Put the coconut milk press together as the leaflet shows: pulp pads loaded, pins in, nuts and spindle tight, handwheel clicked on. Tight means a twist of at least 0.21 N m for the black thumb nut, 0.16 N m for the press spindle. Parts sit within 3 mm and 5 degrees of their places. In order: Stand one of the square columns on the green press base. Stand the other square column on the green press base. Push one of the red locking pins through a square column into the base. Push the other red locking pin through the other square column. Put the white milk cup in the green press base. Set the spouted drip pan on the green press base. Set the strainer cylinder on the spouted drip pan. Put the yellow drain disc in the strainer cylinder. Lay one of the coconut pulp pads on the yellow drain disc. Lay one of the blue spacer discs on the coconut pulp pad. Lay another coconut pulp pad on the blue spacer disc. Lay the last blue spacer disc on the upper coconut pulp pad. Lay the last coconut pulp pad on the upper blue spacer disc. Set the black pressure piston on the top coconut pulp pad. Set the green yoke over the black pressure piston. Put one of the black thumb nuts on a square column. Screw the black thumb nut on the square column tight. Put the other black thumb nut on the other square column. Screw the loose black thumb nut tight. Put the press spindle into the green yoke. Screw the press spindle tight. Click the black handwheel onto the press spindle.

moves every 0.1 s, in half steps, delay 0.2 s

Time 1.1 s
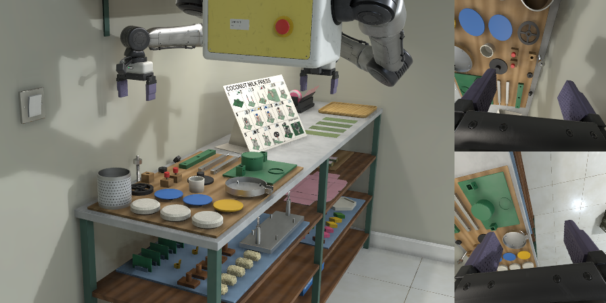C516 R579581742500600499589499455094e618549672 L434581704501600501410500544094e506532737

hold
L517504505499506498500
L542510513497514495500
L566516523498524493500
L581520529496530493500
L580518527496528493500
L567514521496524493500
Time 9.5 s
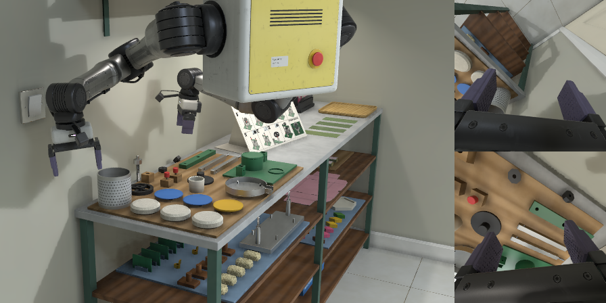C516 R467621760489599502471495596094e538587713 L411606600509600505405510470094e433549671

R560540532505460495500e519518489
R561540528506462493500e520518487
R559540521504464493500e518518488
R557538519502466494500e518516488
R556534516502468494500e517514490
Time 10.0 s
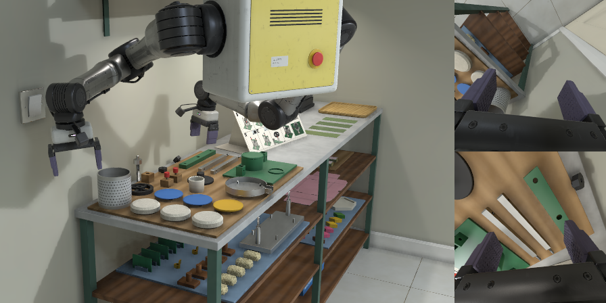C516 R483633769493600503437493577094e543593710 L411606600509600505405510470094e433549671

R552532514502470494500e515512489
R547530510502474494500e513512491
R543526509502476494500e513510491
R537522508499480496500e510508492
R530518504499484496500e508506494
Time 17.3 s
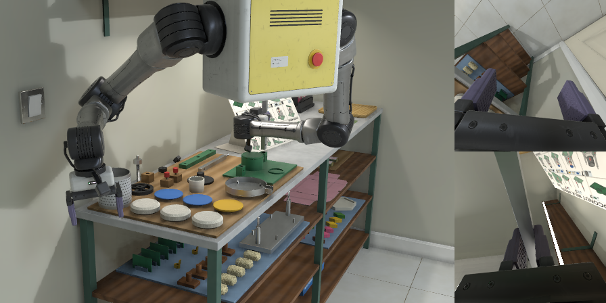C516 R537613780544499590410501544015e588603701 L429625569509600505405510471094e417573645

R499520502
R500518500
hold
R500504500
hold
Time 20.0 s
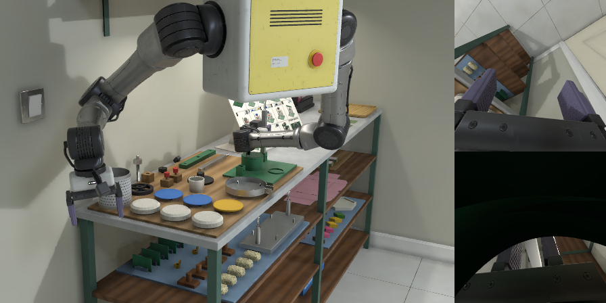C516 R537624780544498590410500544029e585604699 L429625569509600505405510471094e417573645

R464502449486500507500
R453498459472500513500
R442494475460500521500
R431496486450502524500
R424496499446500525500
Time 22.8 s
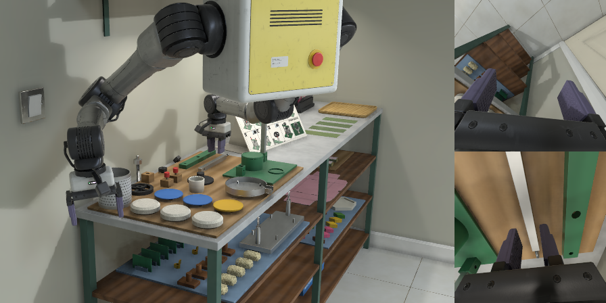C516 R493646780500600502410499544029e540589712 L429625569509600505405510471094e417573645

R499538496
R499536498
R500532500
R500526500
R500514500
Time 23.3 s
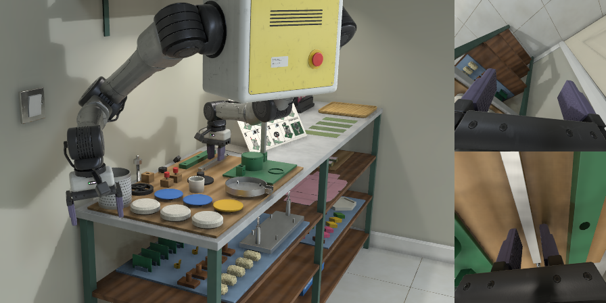C516 R493654779500600502410499544029e538588713 L429625569509600505405510471094e417573645

hold
R500502500
R500502500500500500479
hold
hold
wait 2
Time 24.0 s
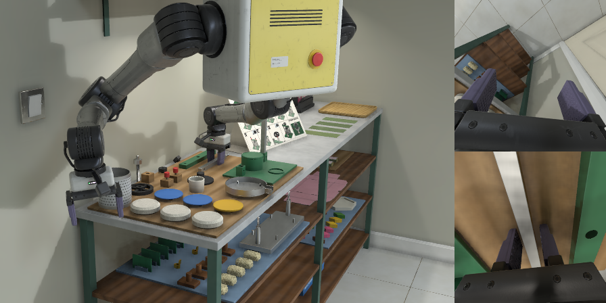C516 R493657779500600502410499544030e537586714 L429625569509600505405510471094e417573645

hold
R500502500500500500500
hold
R500498500
R500482500
R500462500
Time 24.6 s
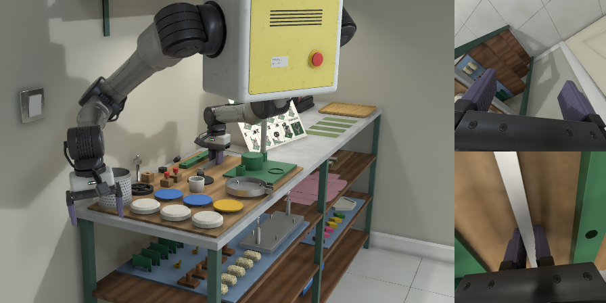C516 R493657779500600502410499544015e537586715 L429625569509600505405510471094e417573645

R500454500
R500458500
R500474500
hold
hold
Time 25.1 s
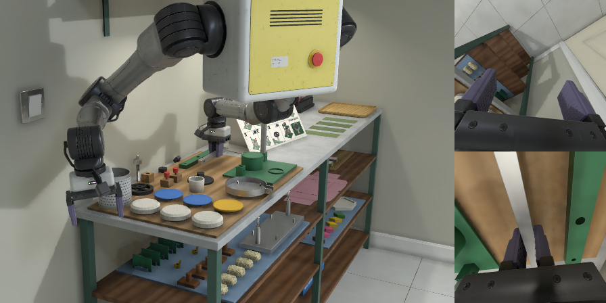C516 R493649779500600502410499544015e540590712 L429625569509600505405510471094e417573645

hold
R513490499509500496500e509518482
R528476495521500489500
R541464484534500482500
R548450475545500477500
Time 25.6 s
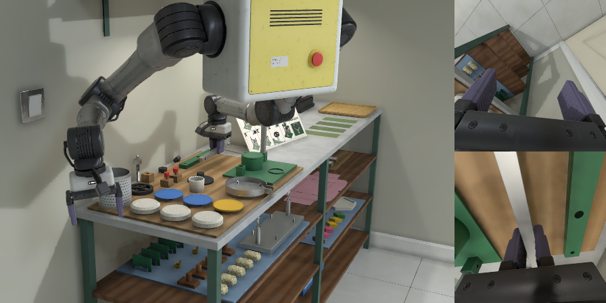C516 R495646779502600507410499544015e540591711 L429625569509600505405510471094e417573645

R548440465552500474500
R544436456555500473500
R538436448555500471500
R533436444555500471500
R530436442557500471500e547520463
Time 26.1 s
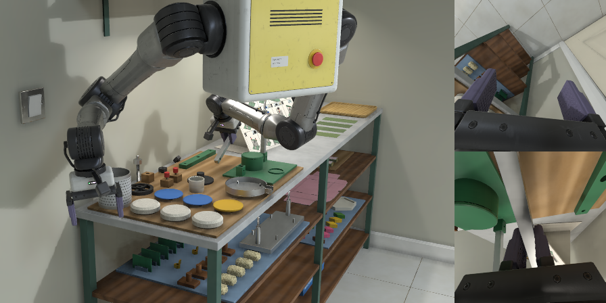C516 R507630769524583550410499544015e557605696 L429625569509600505405510471094e417573645

R527440437557502471500e541518461
R522444429557502471500e529520445
R519448426557500471500e519522426
R513462425553500472500e513520419
R508480430548500473500e515514436
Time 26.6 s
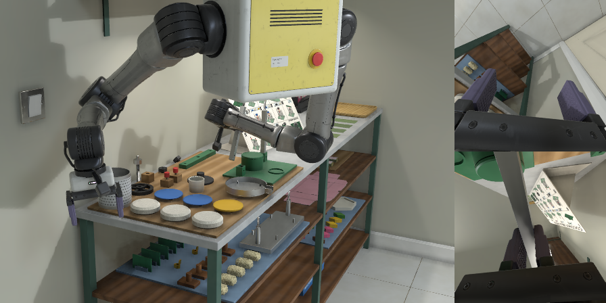C516 R514614750541538583410500544015e569611684 L429625569509600505405510471094e417573645

R504502453538500479500
R501516480526500488500
R499512496512500493500
R498504499
R500502500500500500500
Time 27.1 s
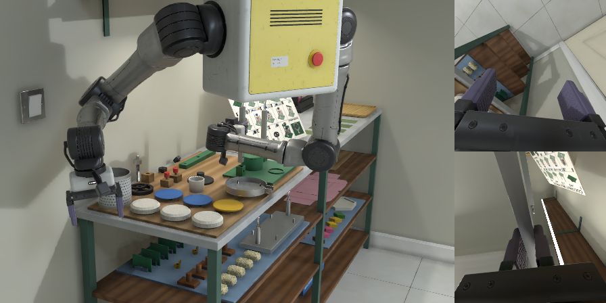C516 R515612737544499590410500544015e573614671 L429625569509600505405510471094e417573645

hold
hold
R499508502
R498518501502500501500
R498520499
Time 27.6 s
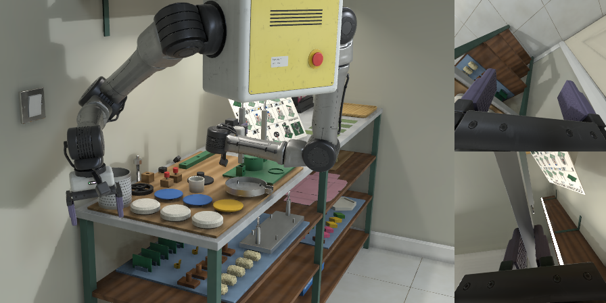C516 R515613737544499590410501544015e573614671 L429625569509600505405510471094e417573645

R501518498
hold
R499504502
R499500502
hold
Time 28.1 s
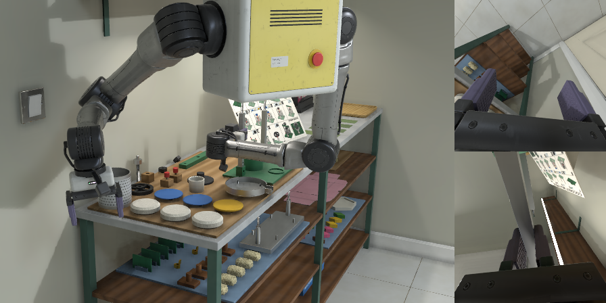C516 R515617736544498590410500544015e573614670 L429625569509600505405510471094e417573645

hold
hold
R500514500
R500528500
R500530500
R500526500500500500514
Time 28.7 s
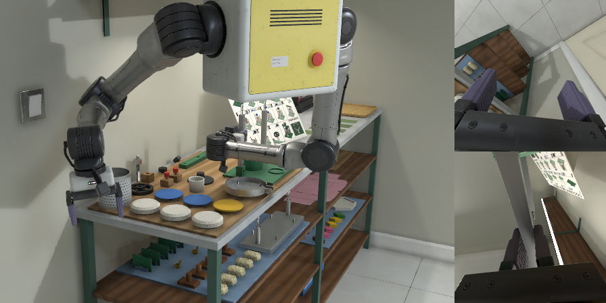C516 R515620737544498590410500544015e573614670 L429625569509600505405510471094e417573645

R500516500
hold
hold
hold
hold
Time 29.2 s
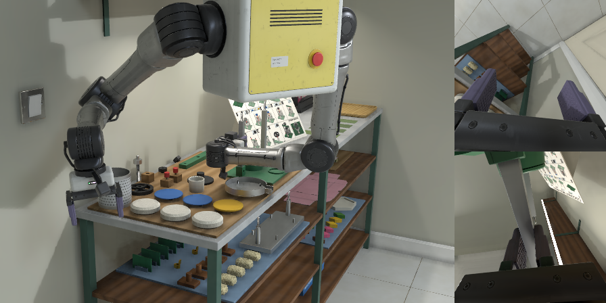C516 R515624737544498590410500544020e572614670 L429625569509600505405510471094e417573645

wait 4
R498500499
hold
hold
hold
R492500483
R485500469
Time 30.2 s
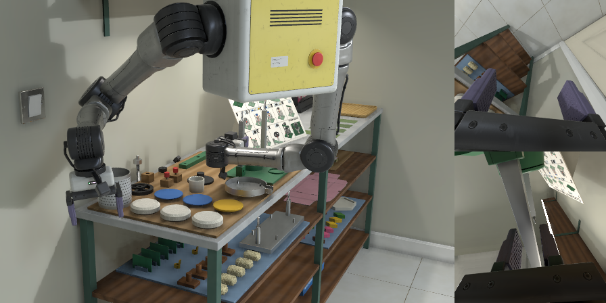C516 R515624736544498590410500544029e572614670 L429625569509600505405510471094e417573645

R483500463e487502470
R485498469e483504461
R490500481e489502472
Re496500491
hold
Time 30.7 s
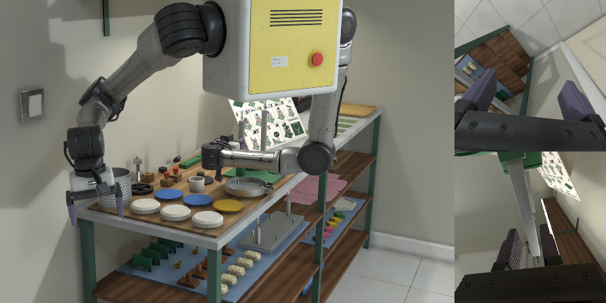C516 R511624729544498590410500544029e569615664 L429625569509600505405510471094e417573645

hold
hold
L500496500
R500502500e498488499 L500490500e508494502
Re496478499 L500480500e508484502
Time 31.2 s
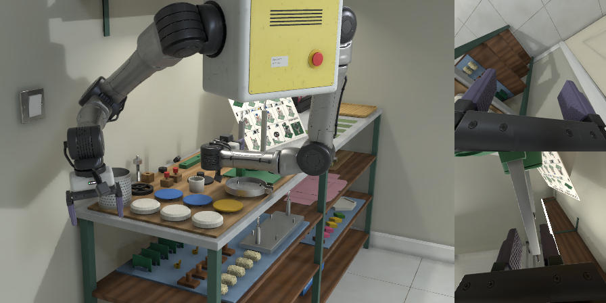C516 R511624729544498590410500544029e568615662 L429625569509600505405510471094e417573645

Re496472499 L500474500e504474501
Re494468500 L500470500e499468502
Re492464500 L500466500e500464500
Re492462500 L500464500e500462500
Re489460501 L500462500e502462501
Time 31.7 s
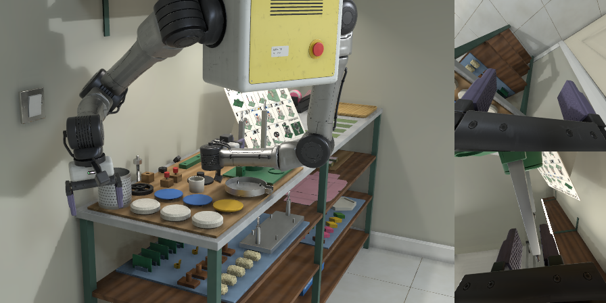C516 R511624729544498590410500544029e567609662 L429618569509600505405510471094e418568645

Re489462501 L500464500e502462501
R500500500e489464501 L500466500e500464500
Re491470502 L500470500e500470500
R500498500e494476500 L500476500e500476500
Re496484501 L500484500e500484500
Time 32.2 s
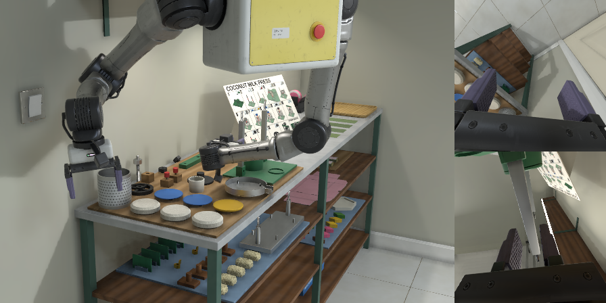C516 R511624729544498590410500544029e564599663 L429608569509600505405510471094e418558645

L500492500e500490500
R500500500
hold
hold
hold
R503500503
